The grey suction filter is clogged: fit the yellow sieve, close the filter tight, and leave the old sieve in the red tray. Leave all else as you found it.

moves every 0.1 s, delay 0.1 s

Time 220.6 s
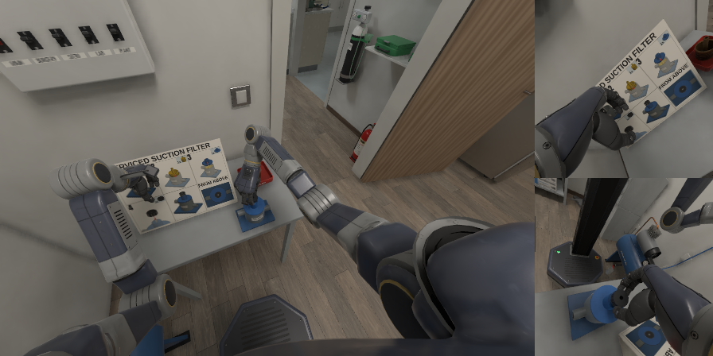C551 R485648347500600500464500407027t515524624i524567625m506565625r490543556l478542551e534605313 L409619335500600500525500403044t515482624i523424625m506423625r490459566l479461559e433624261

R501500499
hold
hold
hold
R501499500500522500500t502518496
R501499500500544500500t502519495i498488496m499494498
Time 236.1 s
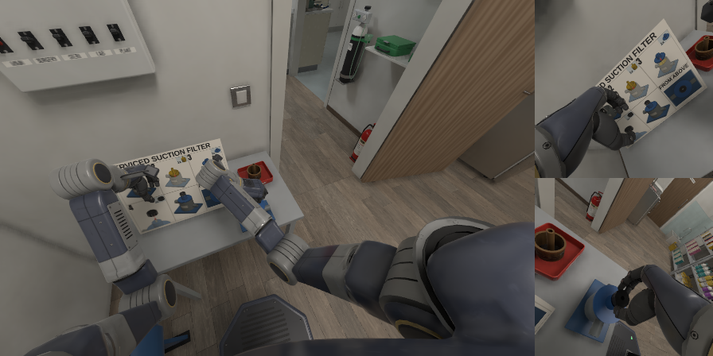C551 R486649347500600500593500536031t515523624i524570625m507569626r490543556l478542551e514618284 L409619335500600500525500403044t515482624i523424625m506423625r490459566l479461559e434624261

R501501499500458500500t500497500i500504500m500504500
R502501498500450500500t500496500m500505500r500498504l500499504
R502500499500449501500i499502500m500503500r500499504l500499503
R501499499500448501500t500499500i499501500r500498507l501498505
R500499499500448500500l500500503
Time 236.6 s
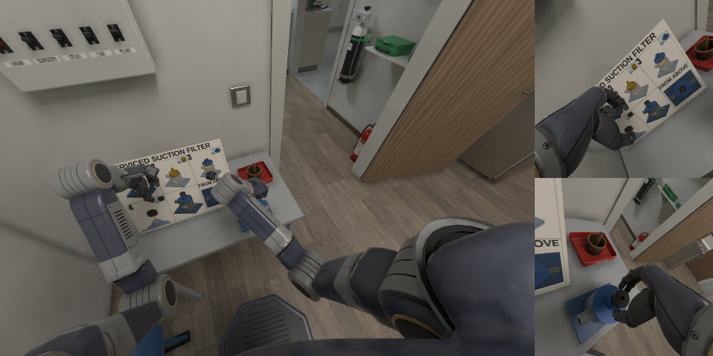C551 R486649348500600499527501596041t515519624i524574625m507575626r490541561l478540554e533629273 L409619335500600500524500403044t515482624i523424625m506423625r490459566l479461559e433624262

R500500498500449500500i500501500r500500503l500500503
R501500498500449500500r500500502l500500502
R501499499501449501500r500500502
R501499500500449501500r500500502l500500501
R501500500500448501500l501500501
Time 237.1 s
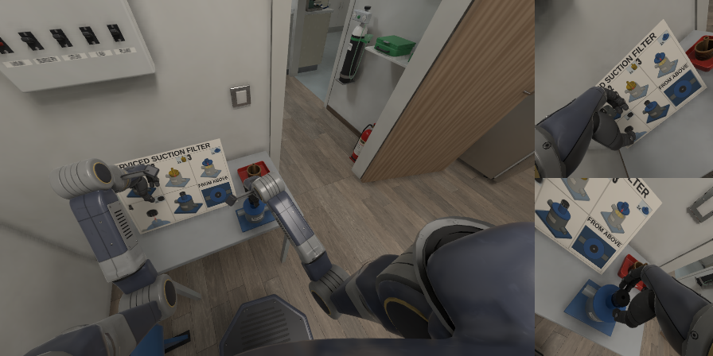C551 R486649347501600500442501582041t515519624i524575625m507575626r490540565l478540558e541630270 L409619335500600500524500403044t515482624i523424625m506423625r490459566l479461559e433624262

R501500501500448501500
R501499500499448501500
R501499499499448500500l500499501
R501499499499448500500e490481543
R500499499499448500500
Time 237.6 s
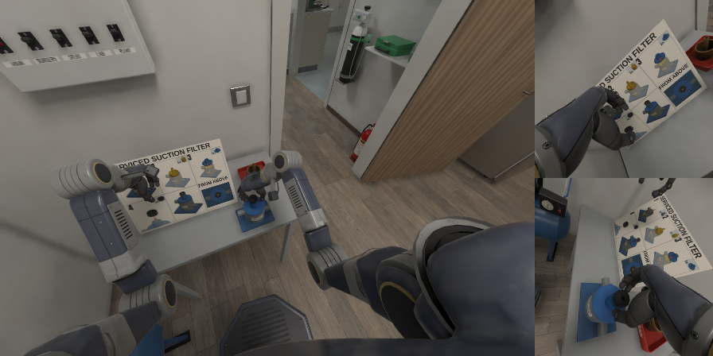C551 R486649347501600501400501495041t515519624i524575625m507575626r490540566l479539559e538624288 L409619335500600500525500403044t515482624i523424625m506423625r490459566l479461559e433624261

R500499499499448500500
R501499499499449500500
R501499499500449500500
R500499499500452500500
R501499500499471500500
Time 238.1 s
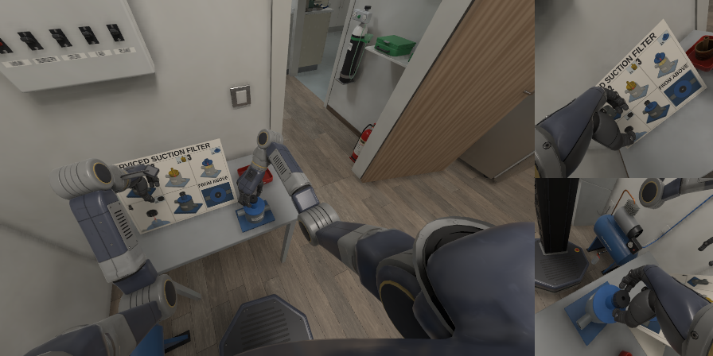C552 R486649347500600501449501414041t515519624i524575625m507575626r490540566l479539559e532608309 L409619335500600500525500403044t515482624i523424625m506423625r490459566l479461559e433624261

R501499499500491501500
hold
R501499499500500500500
hold
hold
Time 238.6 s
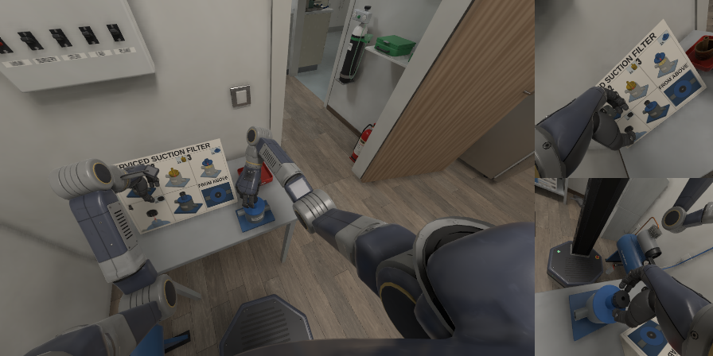C551 R486649347500600500465500406041t515519624i524575625m507575626r490540566l479539559e531606310 L409619335500600500525500403044t515482624i523424625m506423625r490459566l479461559e433624261

Rt500504500i500497500m500495500
Rt500505500i500496500m500494500
Rt500505500i500496500m500494500
R501500499t500504500i500496500m500494500
Rt500499500i500496500m500499499
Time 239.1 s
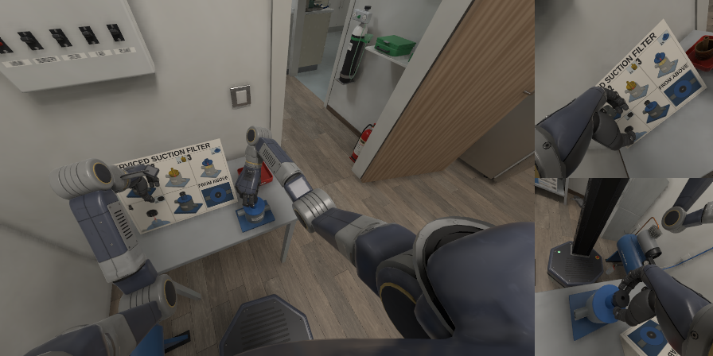C551 R486649347500600500465500406031t515523624i524570625m507569626r490540566l479539559e531606310 L409619335500600500525500403044t515482624i523424625m506423625r490459566l479461559e433624261

R501500498500504500500i500496500m500500499
R501500499500522500500t500502500i500501500m500498499
R501500499501542500500t501510498i500499500m500494499r500500499l500500499
R501499499501550500500t501516497i499495499m499491498r500500497l501500497
R501499499500551500500t502516496i499492498
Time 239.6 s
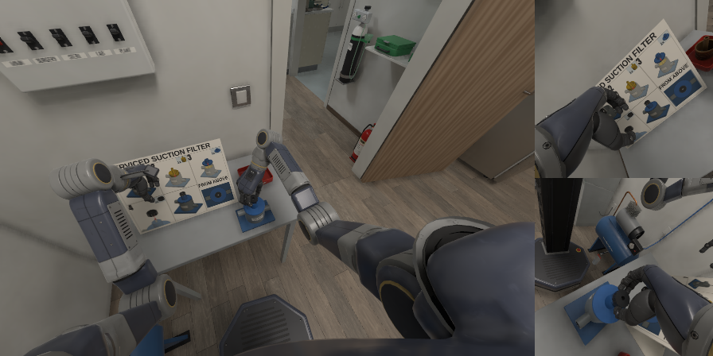C552 R486649347501600500416501446028t513525624i524569625m506568626r490540564l479539557e535616300 L409619335500600500524500403044t515482624i523424625m506423625r490459566l479461559e433624261

R501499499500552500500t503517496i499492498m499491497r500500497l501501497
R501498499500552500500t504518495i499491497m500490496r500500497
R500498499500551500500t504519495i499490497m500489496l500500498
R500499499500551500500r500500497l500500498
R501499499501551500500l500500498
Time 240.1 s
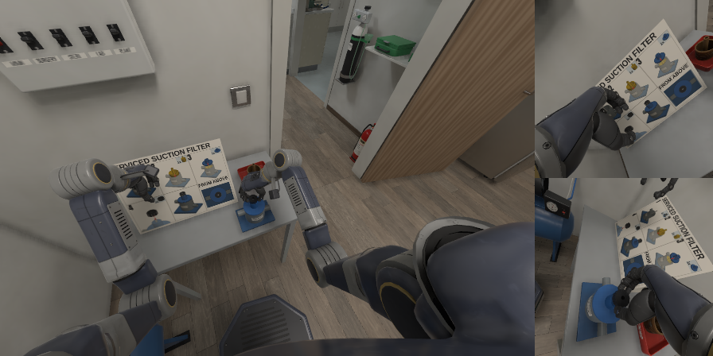C552 R486649347501600499405501532027t514525624i524568625m506567625r490540560l479540554e540628278 L409619335500600500524500403044t515482624i523424625m506423625r490459566l479461559e433624261

R501499498501552500500
R500499498500552500500i498490498r500501498l500501498
R500499498500551500500
R500499499500551499500
R500499499500551499500r499501498l500501499
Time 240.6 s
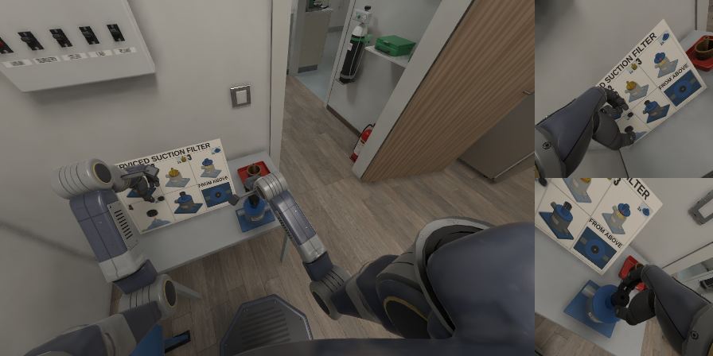C551 R486649348500600499475501597027t515526624i524569625m506567625r490541558l478541552e540631268 L409619335500600500525500403044t515482624i523424625m506423625r490459566l479461559e433624262

R500499499501552499500
R500500499500552499500
R500499500500552500500r500502499
R500499500500552500500
R500499500500552499500
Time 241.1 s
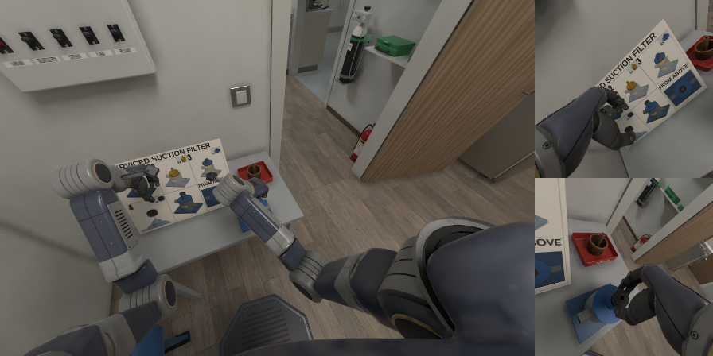C551 R486649348500600500575500567027t514525624i524568625m506567625r490543556l478542551e524625279 L409619335500600500525500403044t515482624i523424625m506423625r490459566l479461559e434624262

R500498500499548499500
R500498500499529500500
R500498500500510500500
hold
hold
